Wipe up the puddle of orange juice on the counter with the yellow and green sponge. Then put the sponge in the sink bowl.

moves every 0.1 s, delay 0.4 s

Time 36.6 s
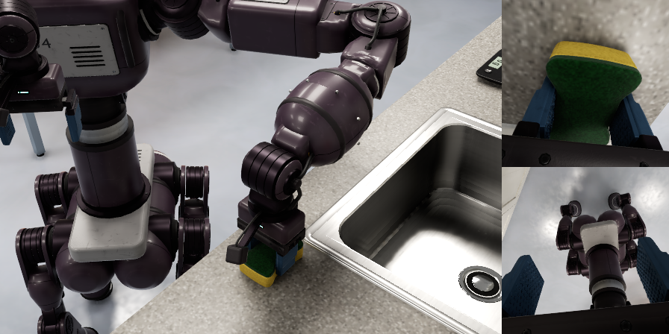C540 R418633431500600500400500492094e336607410 L507678407500600500424500565050e554615478

hold
hold
hold
hold
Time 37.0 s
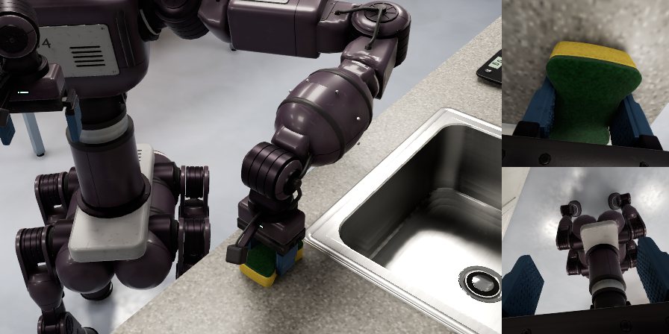C540 R418633431500600500400500492094e336607410 L507678407500600500424500565050e554615478

hold
hold
hold
hold
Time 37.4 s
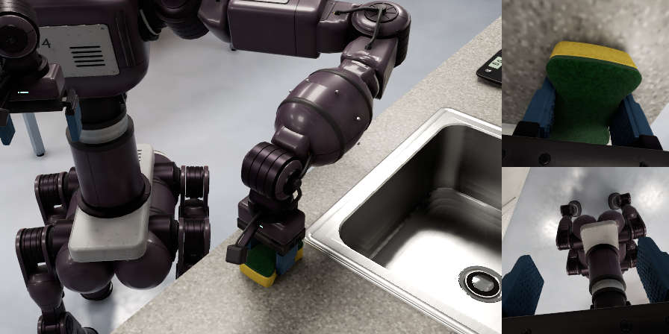C540 R418633431500600500400500492094e336607410 L507678407500600500424500565050e554615478

hold
hold
hold
hold
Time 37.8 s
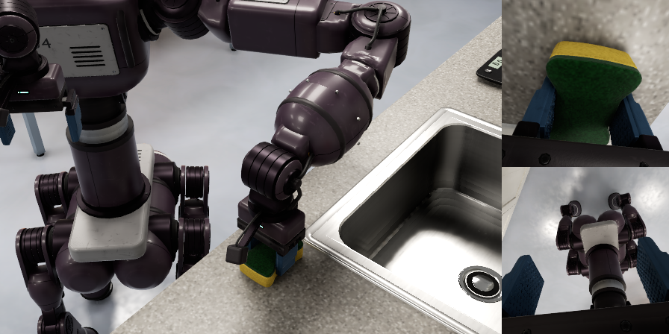C540 R418633431500600500400500492094e336607410 L507678407500600500424500565050e554615478

hold
hold
hold
hold
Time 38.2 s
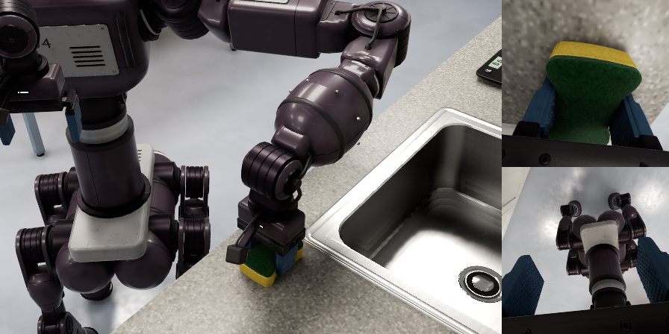C540 R418633431500600500400500492094e336607410 L507678407500600500424500565050e554615478

hold
hold
hold
hold
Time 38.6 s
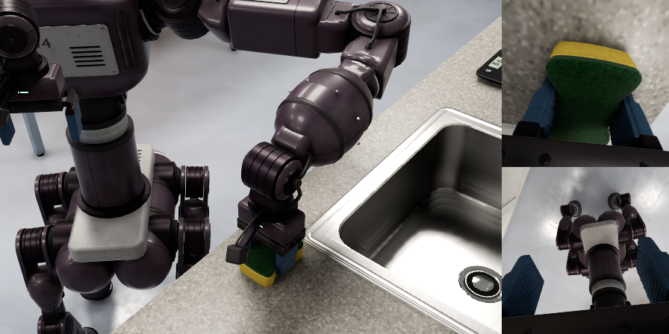C540 R418633431500600500400500492094e336607410 L507678407500600500424500565050e554615478

hold
hold
hold
hold
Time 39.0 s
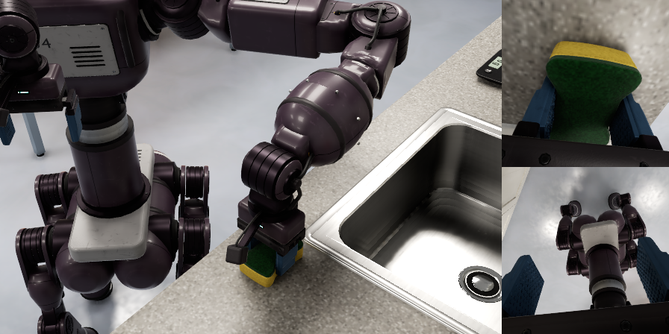C540 R418633431500600500400500492094e336607410 L507678407500600500424500565050e554615478

hold
hold
hold
hold
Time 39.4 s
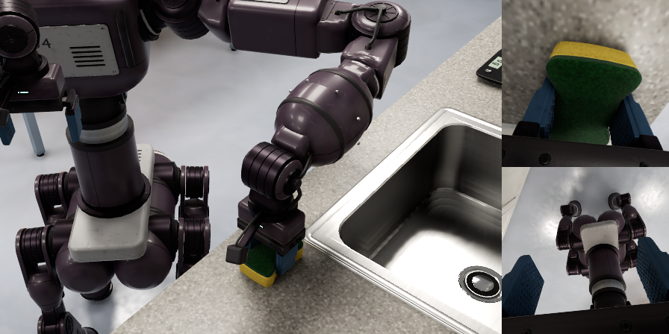C540 R418633431500600500400500492094e336607410 L507678407500600500424500565050e554615478

hold
hold
hold
hold
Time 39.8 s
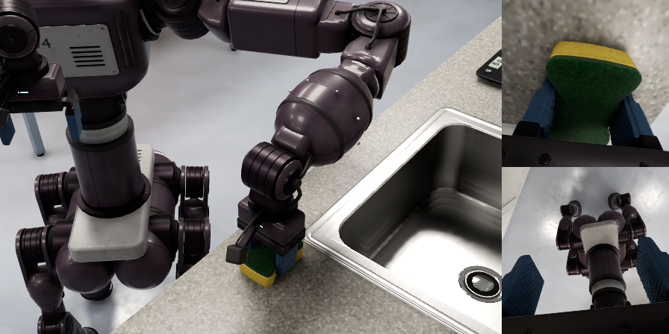C540 R418633431500600500400500492094e336607410 L507678407500600500424500565050e554615478

hold
hold
hold
L500498501
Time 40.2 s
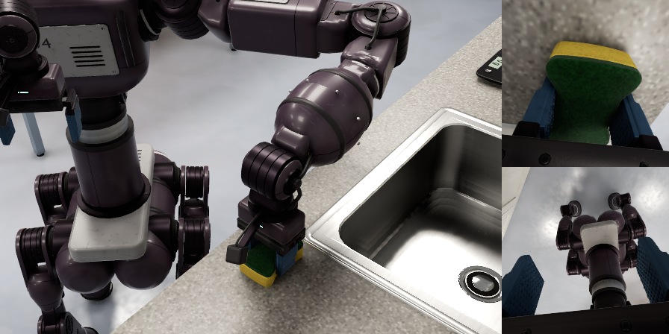C540 R418633431500600500400500492094e336607410 L507678407500600500424500565050e554615478

L501494501
L504491500
L506489500
L508488502
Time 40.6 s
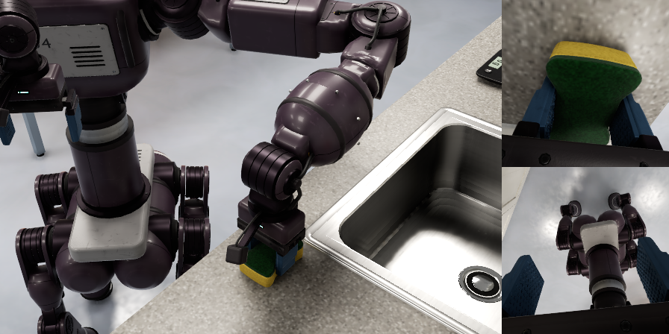C540 R418633431500600500400500492094e336607410 L507678407500600500424500565050e554615478

L510488503
L513488503
L516488503
L520489504
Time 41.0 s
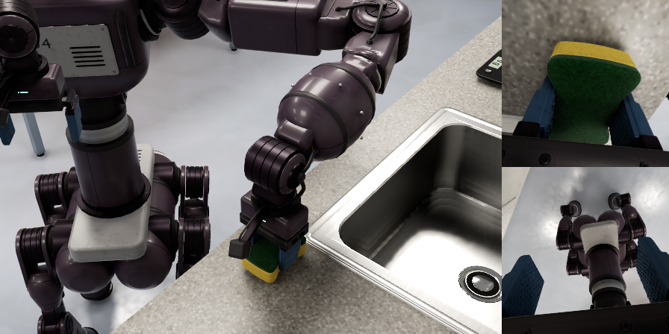C540 R418633431500600500400500492094e336607410 L508675407500600500424500565050e555613479

L523490506
L525491507
L527492507
L528493507
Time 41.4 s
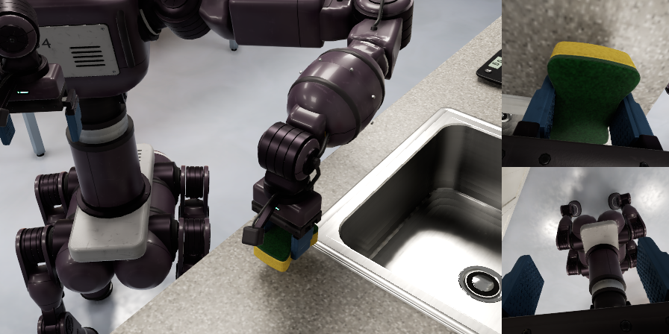C540 R418633431500600500400500492094e336607410 L514670409500600500424500565050e556609483

L528495508
L530497508
L533499507
L534502507
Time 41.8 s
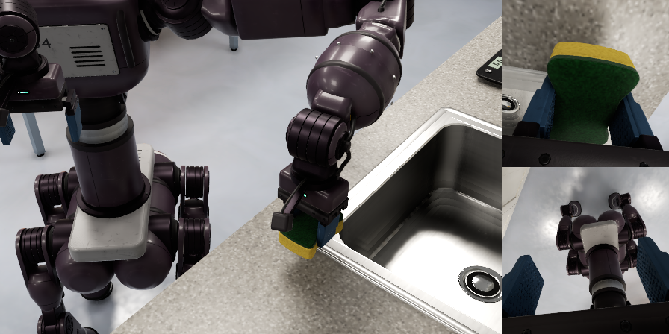C540 R418633431500600500400500492094e336607410 L524666412500600500424500565050e557604490

L533504507
L531507507
L531509507
L529513507
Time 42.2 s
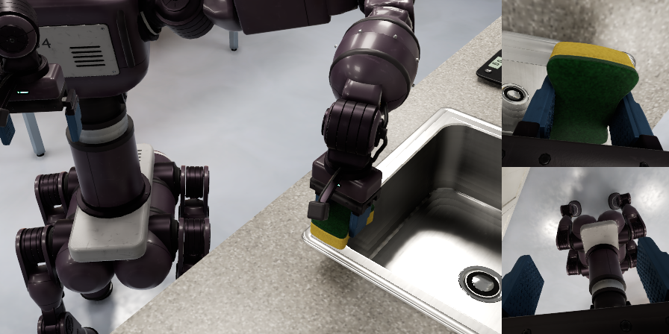C540 R418633431500600500400500492094e336607410 L537665415499600500424500565050e558599497

L527516506
L525520506
L524522507
L522524506
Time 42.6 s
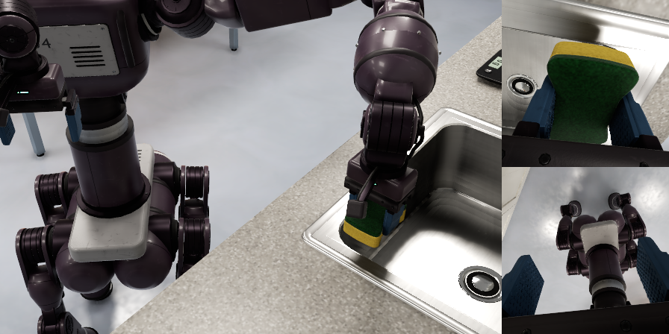C540 R418633431500600500400500492094e336607410 L551667418499600500424500565050e558597501

L520526505
L516528504
L512529503
L510529502e501512492
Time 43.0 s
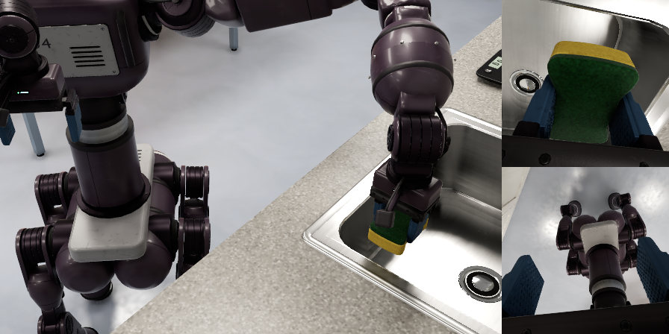C540 R418633431500600500400500492094e336607410 L562675421499600500424499565050e559598502

Re500500500 L509531501
L508531500
L507528501
L505531505
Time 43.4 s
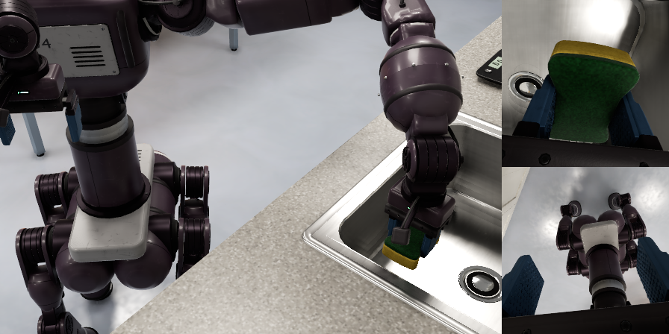C540 R418633431500600500400500492094e336607410 L569687423499600500424499565050e559603500

L503531499
L502528499
L501523501
L501522501e498511493
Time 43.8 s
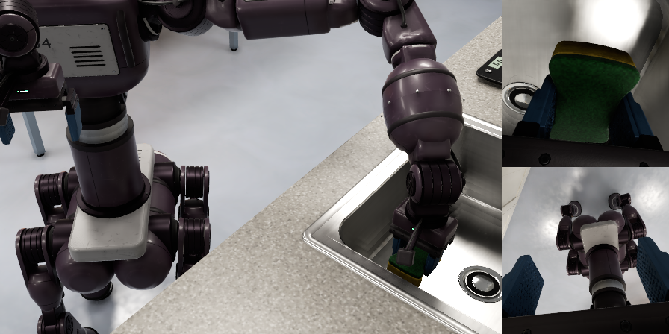C540 R418633432500600500400500492094e336607410 L572699424499600500424500565050e560610497

L499523500
L500519499
L499516500
L500509500
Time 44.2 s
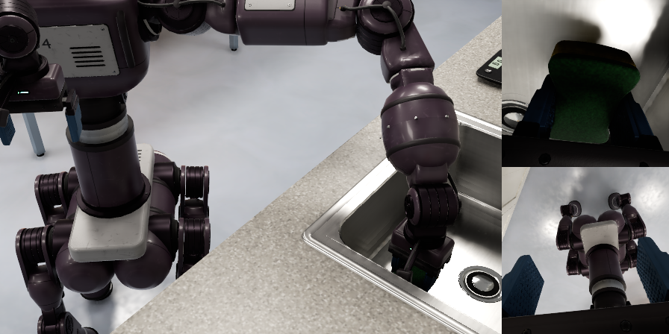C540 R418633431500600500400500492094e336607410 L573710423499600500424499565050e559617495

hold
hold
hold
L500502499
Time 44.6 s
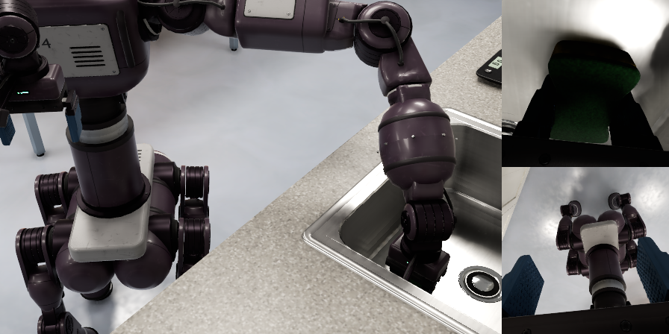C540 R418633431500600500400500492094e336607410 L573719423500600500424500565050e559622492

L500503499
L499503500
L499504500
hold
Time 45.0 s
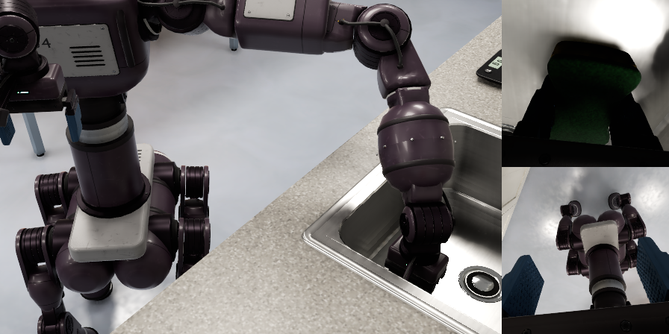C540 R418633431500600500400500492094e336607410 L573721423500600500424500565050e558623492

hold
hold
L500501500500500500514
L500500499500500500540
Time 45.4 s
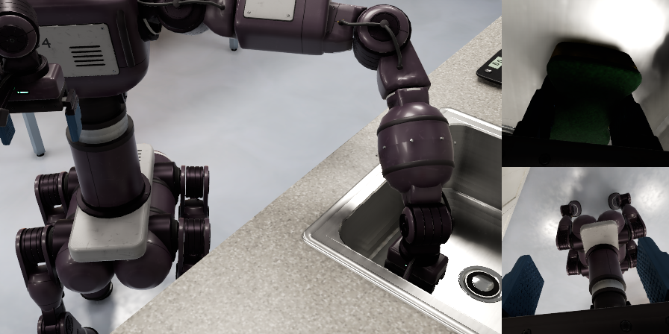C540 R418633431500600500400500492094e336607410 L573721423500600500424500565051e558623491

L500499499500500500540
L500499499500500500540
L500499499500500500540
L500500500500500500529
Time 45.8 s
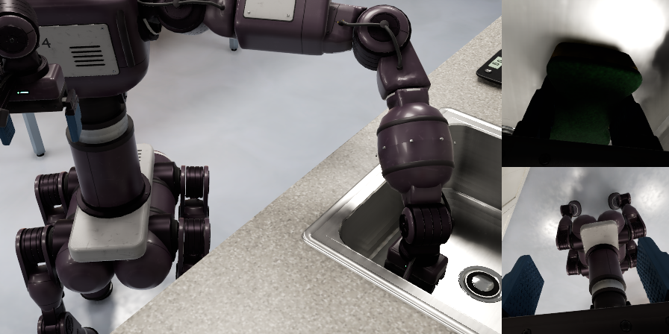C540 R418634431500600500400500492094e336607410 L573721423500600500424500565051e558623491

hold
hold
L500499500
L500497500
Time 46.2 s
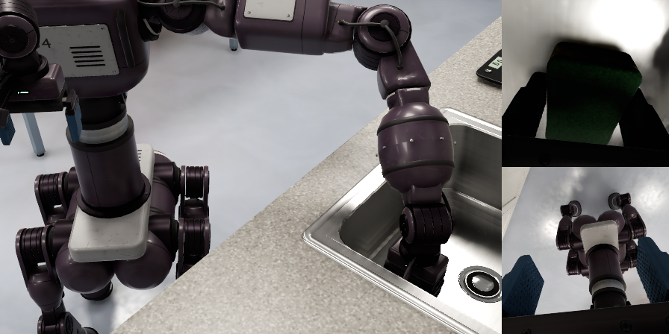C540 R418633431500600500400500492094e336607410 L573721423500600500424500565079e558623491

L500489499
L500481498
L499475499
L499472500
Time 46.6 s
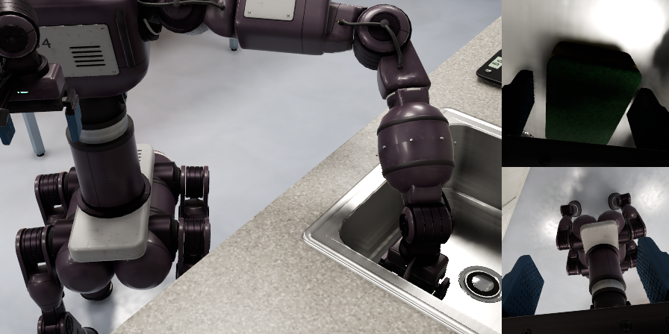C540 R418633431500600500400500492094e336607410 L573721423500600500424500565094e558623491

L499469501
L499466501
L499464502
L499463502
